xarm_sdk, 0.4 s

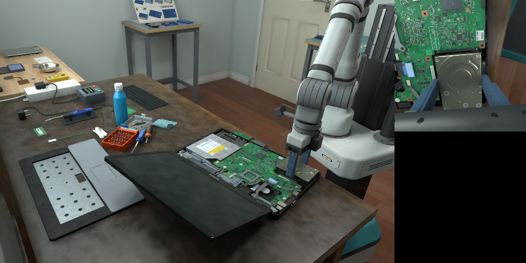R 442 241 38, 0 0 -100, -93 -38 0, 69. Base. Camera 1002 771 546, -36 -79 -49, -91 40 2
arm.set_servo_cartesian([442.3, 240.8, 38.3, -179.9, -0.1, -67.7])
arm.set_gripper_position(534)
base.move(0.0, 0.0, 0.0)

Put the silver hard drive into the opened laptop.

arm.set_servo_cartesian([441.2, 241.2, 35.8, -179.8, -0.1, -67.7])
arm.set_gripper_position(458)
